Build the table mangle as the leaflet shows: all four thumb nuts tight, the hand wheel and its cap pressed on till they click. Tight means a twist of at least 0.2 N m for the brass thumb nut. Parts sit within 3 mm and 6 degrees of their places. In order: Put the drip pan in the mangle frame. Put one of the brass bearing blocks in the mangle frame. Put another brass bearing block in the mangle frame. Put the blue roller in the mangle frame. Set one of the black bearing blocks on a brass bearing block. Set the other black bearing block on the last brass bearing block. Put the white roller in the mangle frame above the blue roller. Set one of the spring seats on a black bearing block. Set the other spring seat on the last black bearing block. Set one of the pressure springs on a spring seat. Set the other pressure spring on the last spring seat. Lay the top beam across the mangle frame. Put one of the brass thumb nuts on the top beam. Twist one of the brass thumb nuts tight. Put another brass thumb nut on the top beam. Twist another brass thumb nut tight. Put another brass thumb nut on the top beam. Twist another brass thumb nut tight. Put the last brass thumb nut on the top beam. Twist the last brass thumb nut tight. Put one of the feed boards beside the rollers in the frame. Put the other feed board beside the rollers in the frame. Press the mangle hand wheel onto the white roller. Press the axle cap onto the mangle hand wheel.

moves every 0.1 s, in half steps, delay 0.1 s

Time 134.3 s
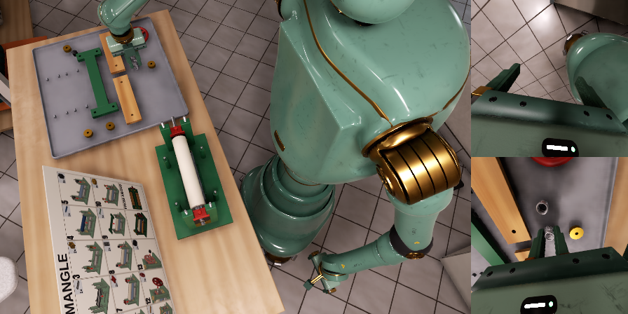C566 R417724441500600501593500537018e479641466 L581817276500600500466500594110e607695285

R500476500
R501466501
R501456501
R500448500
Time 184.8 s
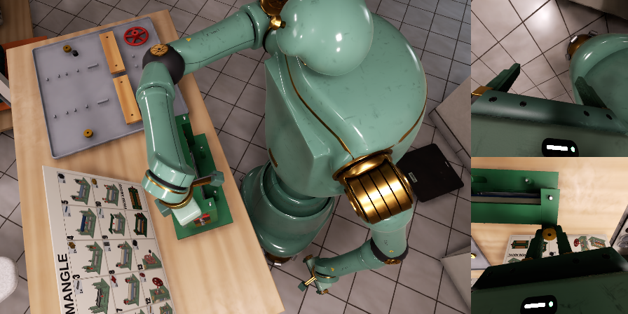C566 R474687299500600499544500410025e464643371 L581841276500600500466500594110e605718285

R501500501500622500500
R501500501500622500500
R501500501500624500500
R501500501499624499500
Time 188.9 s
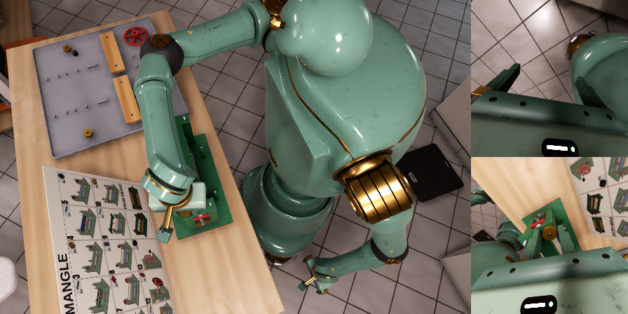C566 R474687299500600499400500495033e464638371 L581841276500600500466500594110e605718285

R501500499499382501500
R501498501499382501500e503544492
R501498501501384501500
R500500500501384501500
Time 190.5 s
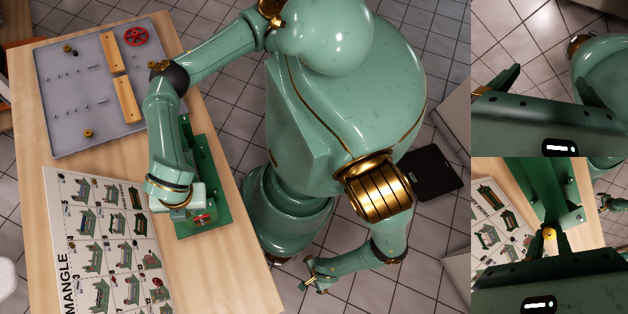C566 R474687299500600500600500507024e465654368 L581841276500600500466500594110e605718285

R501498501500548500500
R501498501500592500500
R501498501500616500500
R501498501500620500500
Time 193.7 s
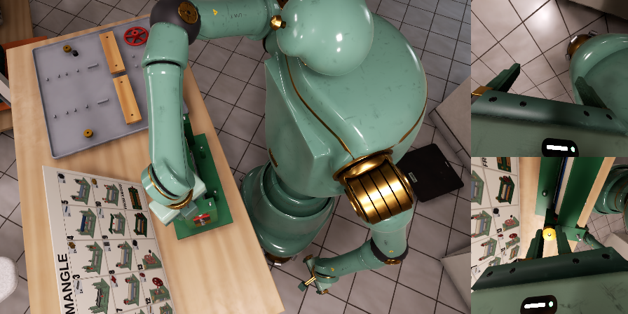C566 R474687299500600499574500568024e475613369 L581841276500600500466500594110e605718285

hold
hold
R501498501499474501500
R501498501500430500500
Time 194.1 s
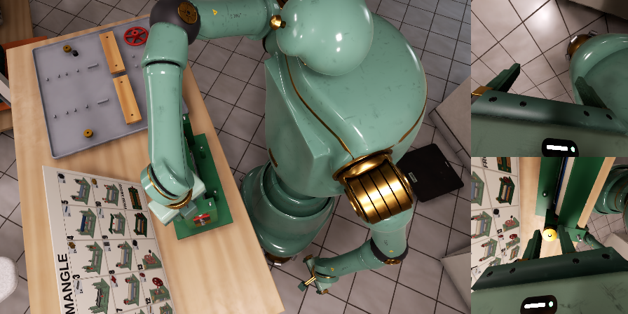C566 R474687299500600499573500569033e475613369 L581841276500600500466500594110e605718285

R501500501500396500500
R500500500500384500500
R500500500501382501500
R501500499501384501500
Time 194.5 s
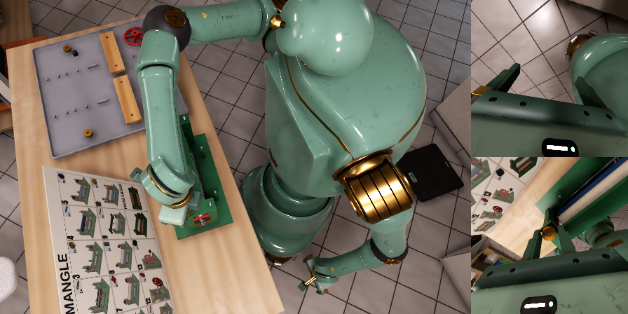C566 R474687300500600499508501600033e470619371 L581841276500600500466500594110e605718285

R501500499500384500500
R500500500500382500500
R501500501500382500500
R501500501500382500500
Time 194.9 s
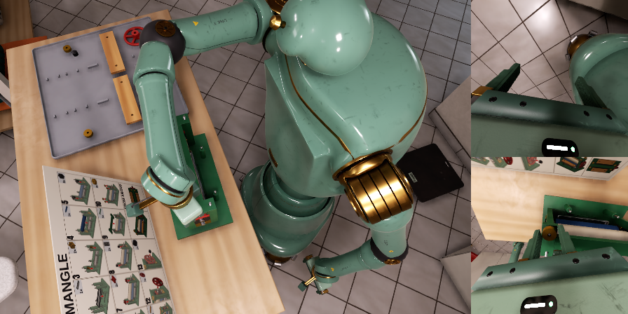C566 R474687299500600499431500572033e466628372 L581841276500600500466500594110e605718285

R500500500500384500500
R500500500501384501500
R503500500501384501500
R503500500500382500500
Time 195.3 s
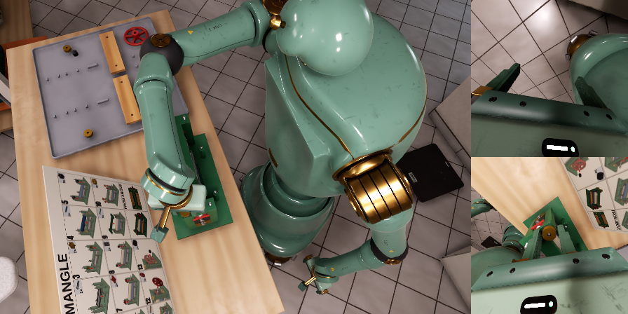C566 R474687299500600500400500496033e464637371 L581841276500600500466500594110e605718285

R500500500500382500500
R500500500499384501500
R503498500499384501500
R503498500501384501500
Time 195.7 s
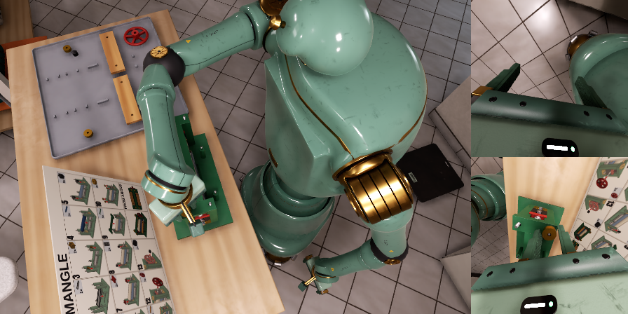C566 R474687299500600499437499423033e464645370 L581841276500600500466500594110e605718285

R500500500501382501500e510544488
R500500500500384500500e507536490
R500500500500384500500e503514497
R501500501500384503500e500500500
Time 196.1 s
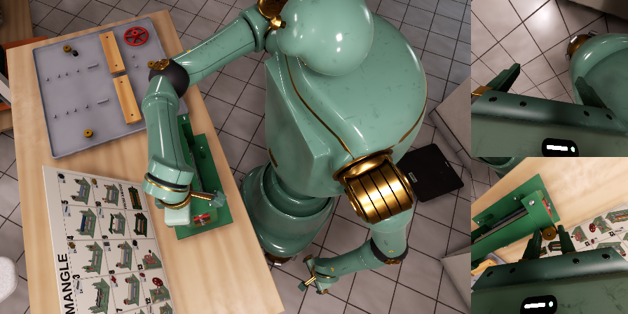C566 R474687299501600499516499401033e465653368 L581841276500600500466500594110e605718285

R501500501500384503500e500498500
R501500501500382500500e500502500
R500500500500382500500e500504500
R500498500500382500500e499498501
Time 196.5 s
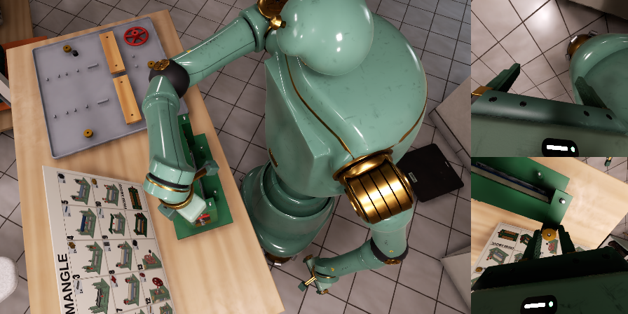C566 R474687300500600500584500446033e465654368 L581841276500600500466500594110e605718285

R500498500500408500467e499492501
R500498500500454500500
R501500501500488500500
hold
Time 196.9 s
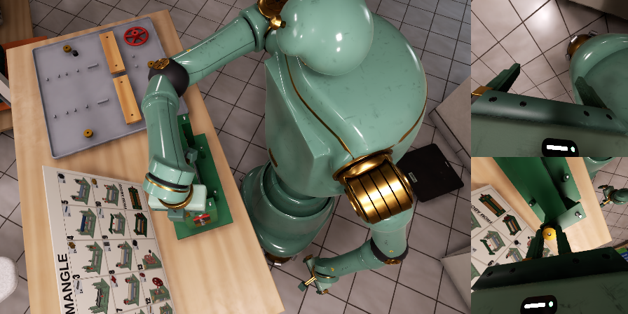C566 R474687299500600500600500496024e465653368 L581841276500600500466500594110e605718285

R501500501500526500500
R501500501500570500500
R501500501500604500500
R501500501500616500500
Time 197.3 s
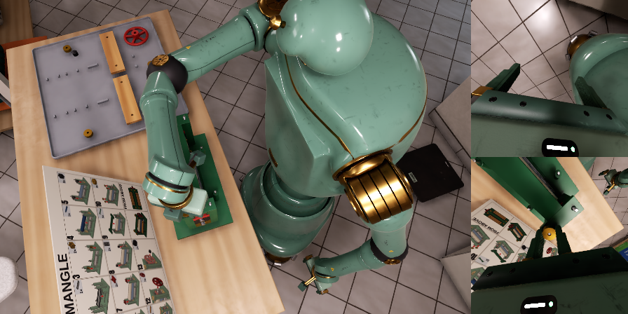C566 R474687299500600500594500465024e465650369 L581841276500600500466500594110e605718285

R501500501500618500500
R501500501499620499500
R501500501499618499500
R501500501500618500500
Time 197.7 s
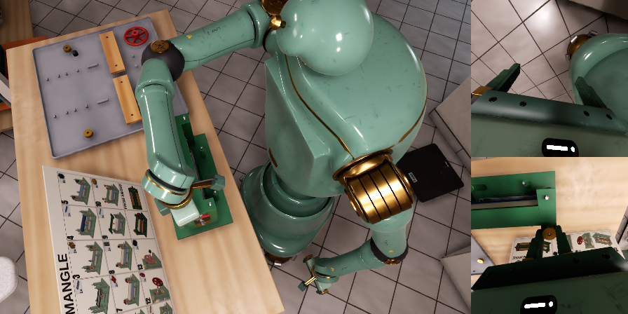C566 R474687299500600499536500407024e464641371 L581841276500600500466500594110e605718285

R501500501500618500500
R501500501500618500500
R501500501500618500500
R501500501500616500500
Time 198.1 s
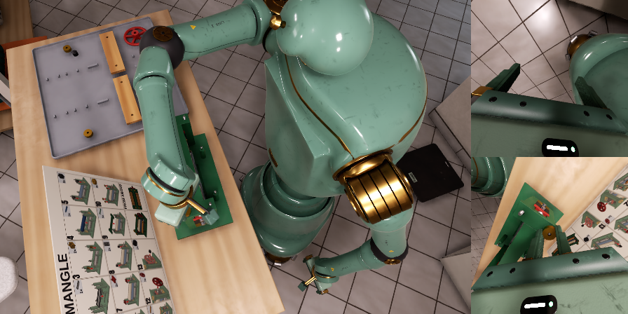C566 R474687299500600499453499412024e465632372 L581841276500600500466500594110e605718285

R501500501500616500500
R500500500500616500500
R500500500500618500500
R500500500500618500500
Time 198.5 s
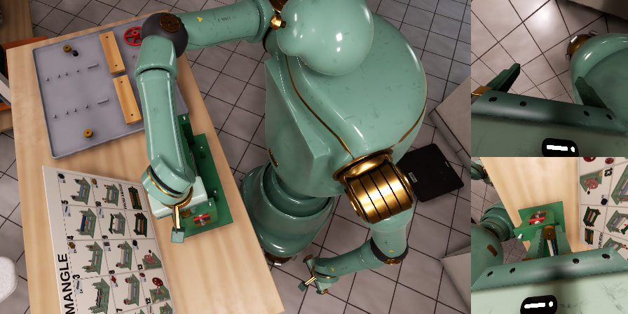C566 R474687299500600499403500476024e468624371 L581841276500600500466500594110e605718285

R500500500500618500500e508484500
R500500500500616500500e499502501
R500500500500616500500e500500503
R500500500500616500500e501498501
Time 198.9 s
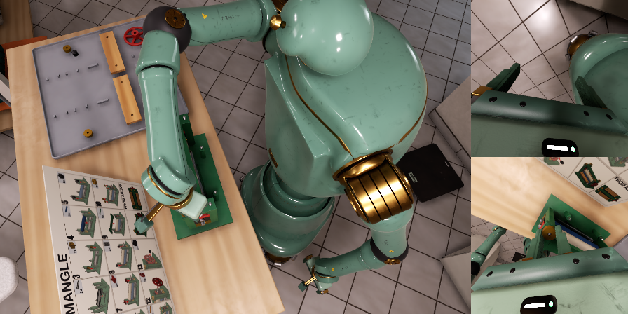C566 R474687299500600500418500557024e470620371 L581841276500600500466500594110e605718285

R500500500500618500500e500500500
R499500501499618501500e499500501
R499500501499618501500e497502503
R499500501500616500500
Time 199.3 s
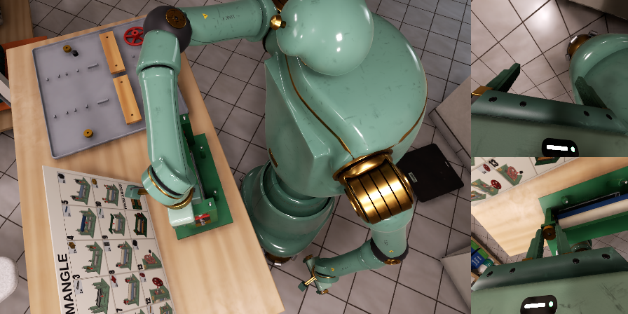C566 R474687299500600500488500599024e470619371 L581841276500600500466500594110e605718285

R499500501500616500500
R499500501500618500500
R499500501500594500500
R499500501500548500500
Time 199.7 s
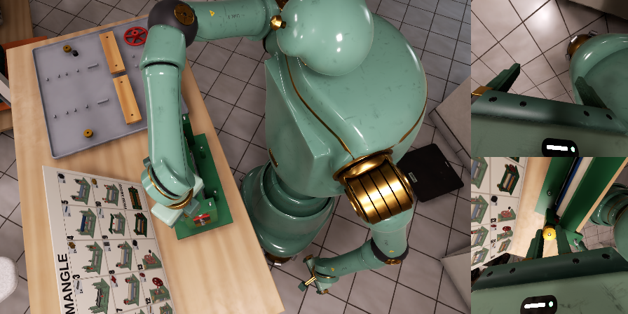C566 R474687299500600499565500576024e474615370 L581841276500600500466500594110e605718285

hold
hold
R499500501500500500514
R499500501500500500509
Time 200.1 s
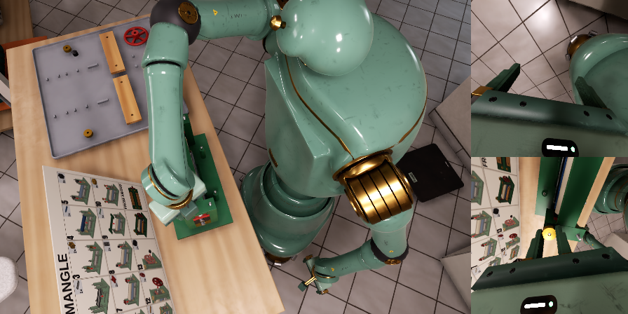C566 R474687299500600499574500567025e475613369 L581841276500600500466500594110e605718285

hold
hold
R501500501500492500500
R501500501500452500500
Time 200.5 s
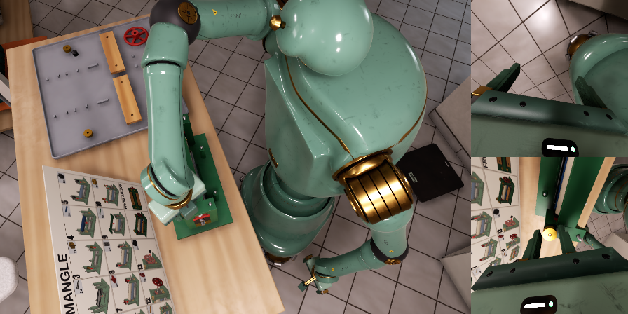C566 R474688299500600499574500568033e475613369 L581841276500600500466500594110e605718285

R501500501500408500500
R500500500501386501500
R500500500499382501500
R500500500500380500500
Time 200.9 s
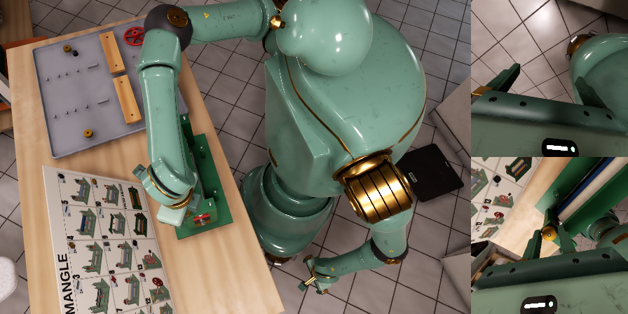C566 R474688299500600500518500598033e471618371 L581841276500600500466500594110e605718285

R501500501500382500500
R500500500500382500500
R501498499500382500500
R503500500501382501500
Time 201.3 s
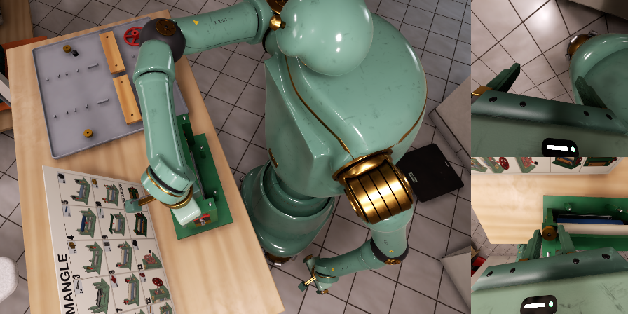C566 R474688299500600499437501578033e466627372 L581841276500600500466500594110e605718285

R501500501501382501500
R500500500500380500500
R500500500500382500500
R500500500500382500500
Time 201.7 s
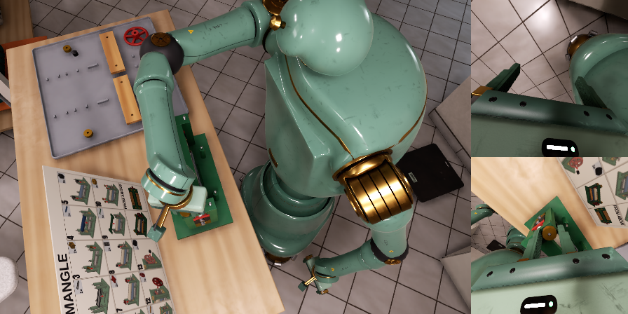C566 R474688299500600499400500504033e464636371 L581841276500600500466500594110e605718285

R503500500501382501500
R503500500499382501500
R501500501499382501500
R500498500500380500500e506546489
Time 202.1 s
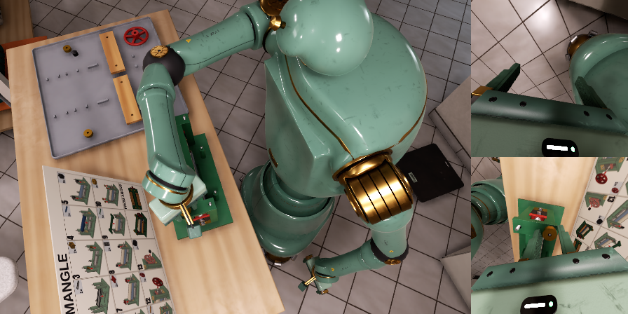C566 R474688299500600499424499435033e464645370 L581841276500600500466500594110e605718285

R501498499501380501500
R501500499501382501500
R501500501500382503500e503514497
R501500501500382500500e501502499
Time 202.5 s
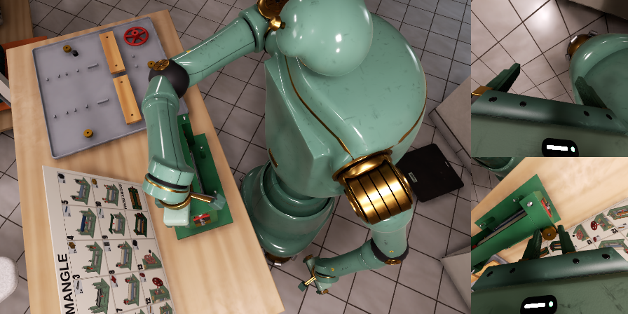C566 R474688299500600500510500401033e465653368 L581841276500600500466500594110e605718285

R499500501500390500467e500502500
R500500500500430500500
R500500500499472501500
hold
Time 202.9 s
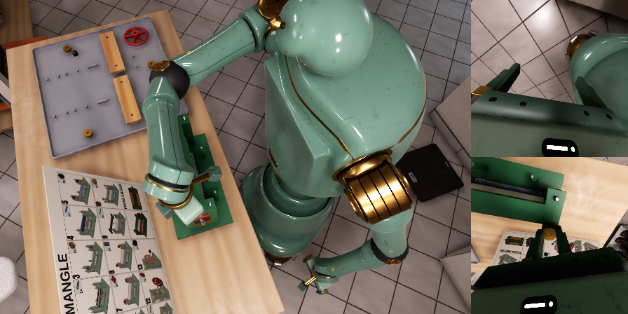C566 R474688300500600500567500426024e465654368 L581841276500600500466500594110e605718285

R501500499500508500500
R501500501500546500500
R501500501500588500500
R501500501500610500500
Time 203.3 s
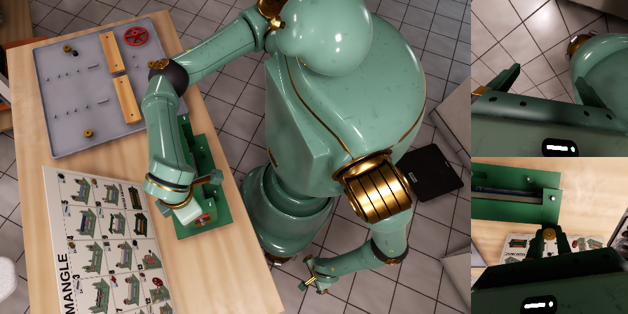C566 R474688300500600500551500414024e465653368 L581841276500600500466500594110e605718285

R501500501500616500500e496462507
R501500501500616500500
R501500501500614500500
R501500501499614499500
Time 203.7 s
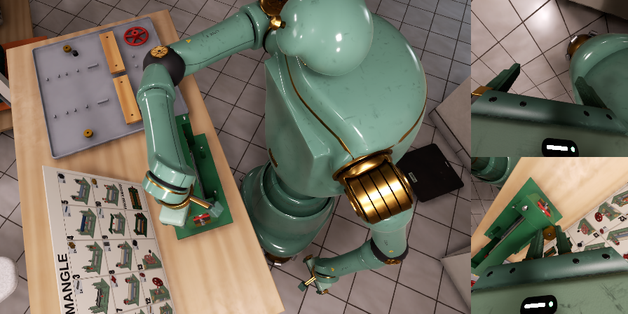C566 R474688300500600500472500404024e464645370 L581841276500600500466500594110e605718285

R501500501499614499500
R501500501500614500500
R500500500500614500500
R500500500500614500500
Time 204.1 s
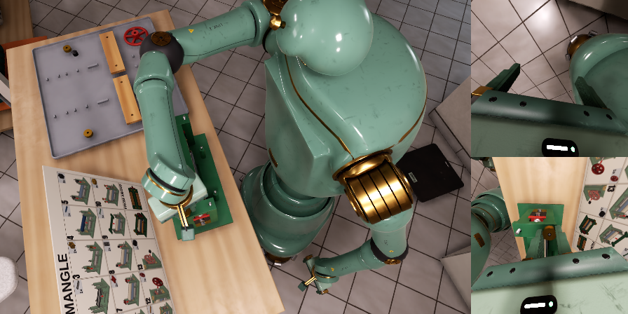C566 R474688299500600499410499455024e464636371 L581841276500600500466500594110e605718285

R500500500500614500500
R501500501500614500500
R501500501500614500500
R500500500500614500500
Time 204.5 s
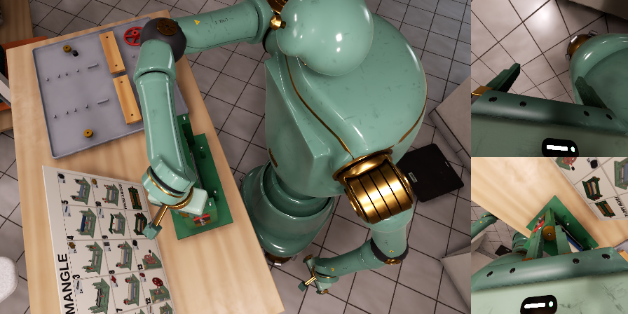C566 R474688299500600499403500526024e467627371 L581841276500600500466500594110e605718285

R500500500500614500500
R500500500500614500500e516472499
R499500501500606500500e504492499
R499500501500568500500
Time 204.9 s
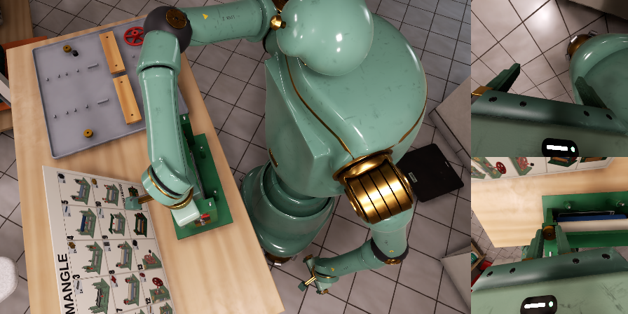C566 R474688299500600500453500588024e470619371 L581841276500600500466500594110e605718285

hold
R500500500500504500500
hold
R500500500500506500500
R499500501500534500500e496506501
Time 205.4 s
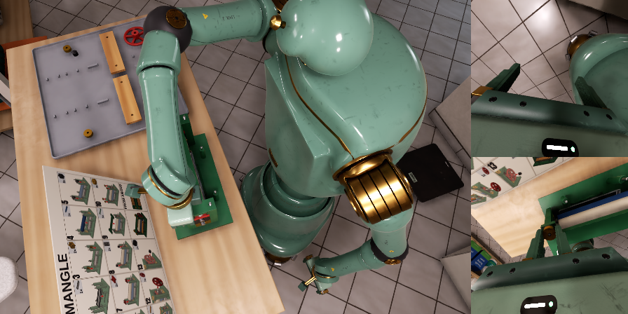C566 R474688299500600500481500598024e471619371 L581841276500600500466500594110e605718285

R499500501500560500500
R499500501500548500500
R499500501500522500500
hold
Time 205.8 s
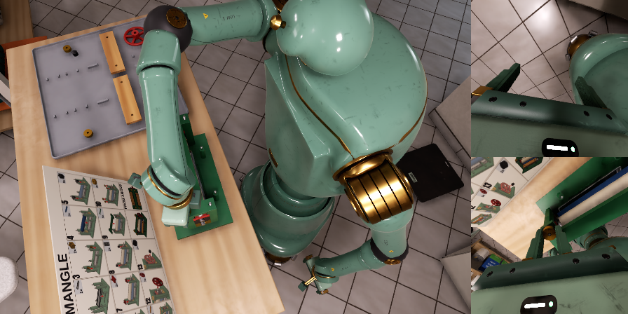C566 R474688299500600500507500600024e471619371 L581841276500600500466500594110e605718285

hold
R500500500499502501515
R500500500499502501511
R501498501500502500500
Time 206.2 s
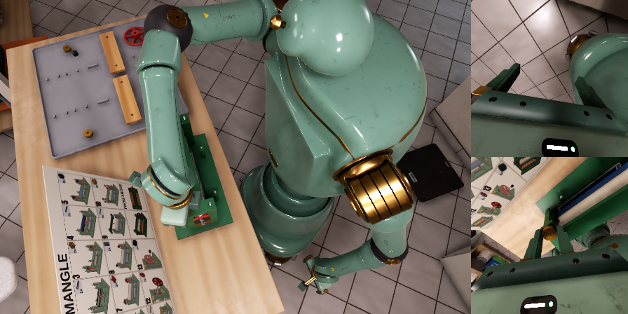C566 R474688299500600500511500599029e471618371 L581841276500600500466500594110e605718285

R501490501
R501482501
R500470500
R500462506500498500500e497494508
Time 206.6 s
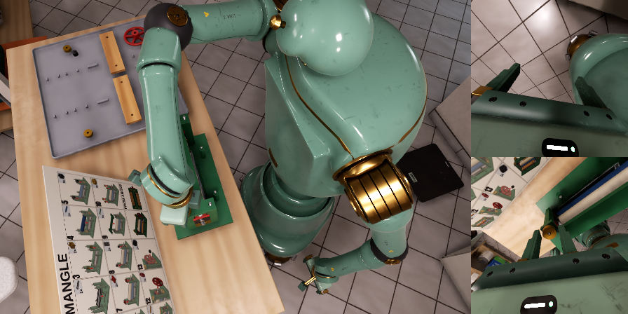C566 R474686300500600499512501599035e471617371 L581841276500600500466500594110e605718285

R488460536500486500500e474500536
R477466572500468500505e457496574
R465474602500446500500e448500599
R463488618501430499500
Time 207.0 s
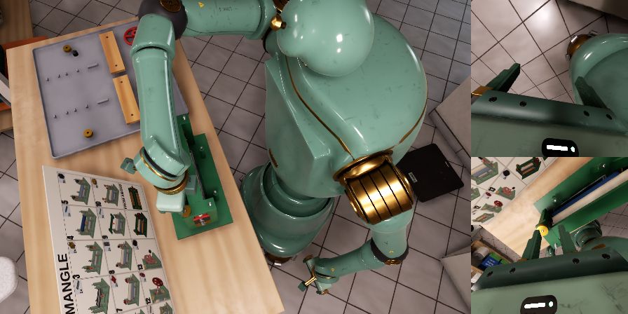C566 R472678306499600499502501600039e467616379 L581841276500600500466500594110e605718285

R463498623503418500497
R461504625503412500500
R461506625503406500500
R460508623501404499500
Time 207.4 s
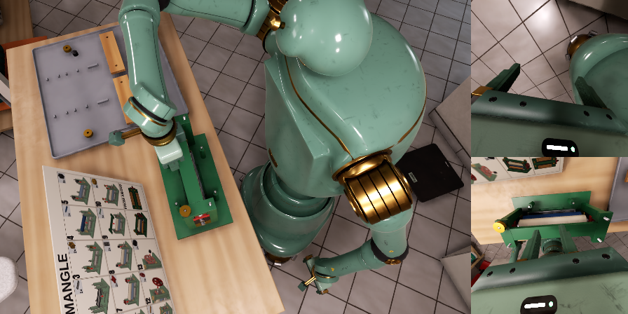C566 R465677328499600499456501590037e457621404 L581841276500600500466500594110e605718285

R460512623501402499500
R460514623503400500500e499566619
R463516623503398500500e511568613
R463518623503396500500
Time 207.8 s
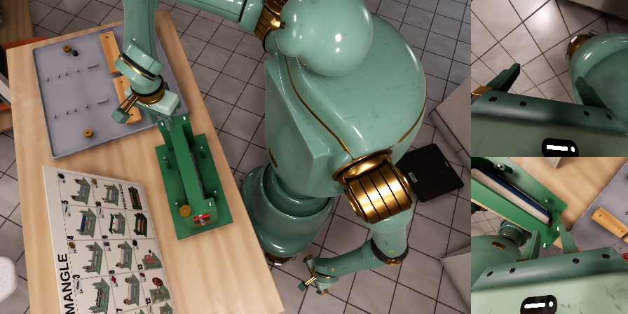C566 R456679357500600498406500533037e455633429 L581841276500600500466500594110e605718285

R461522622503396500500
R461524622501396501500
R461526622501396501500
R461526622503398500500
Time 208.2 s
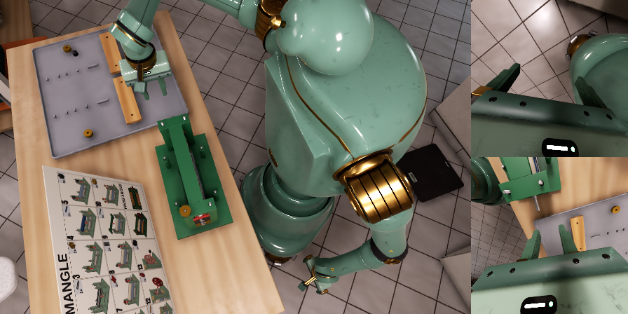C566 R449683382500600498408499461037e462646452 L581841276500600500466500594110e605718285

R463530621503400500500
R461534619501402501500
R463536618501406501500
R463540618501410501500
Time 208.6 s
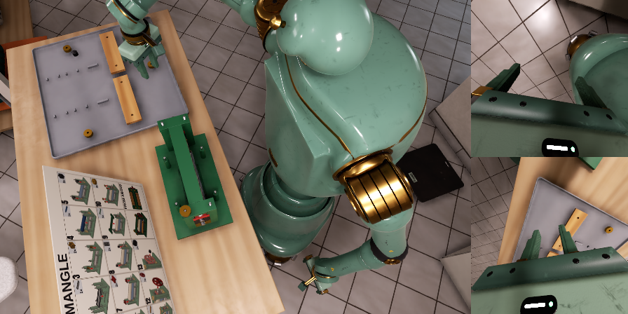C566 R441689407500600499457499410037e475654468 L581841276500600500466500594110e605718285

R463548615500414500500
R466554609501422501500
R472558593501438501500
R477560572501454501500
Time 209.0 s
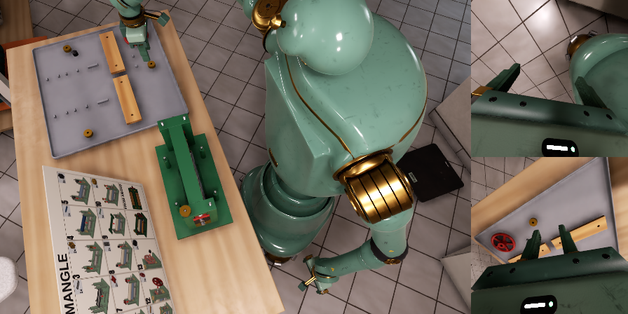C566 R435697428501600499510499400037e487655478 L581841276500600500466500594110e605718285

R485554545501474501500
R492544524
R498526510
hold
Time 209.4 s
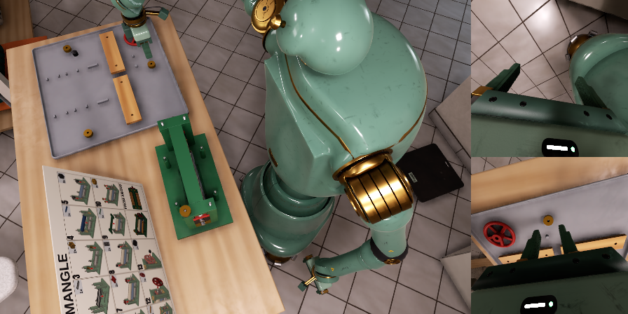C566 R431710441500600500537500407037e491654481 L581841276500600500466500594110e605718285

hold
hold
R499512499
R499526499499500501500
